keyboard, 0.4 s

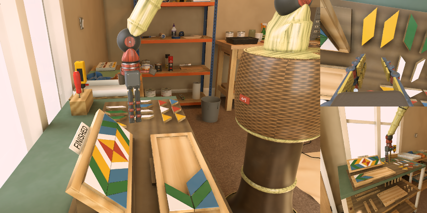R -106 368 852, 1 100 -1, -26 1 96, 43. Base. Camera 445, 0 37 93, 100 1 0

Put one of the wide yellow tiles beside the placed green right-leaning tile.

> a66 f11 s25 e7
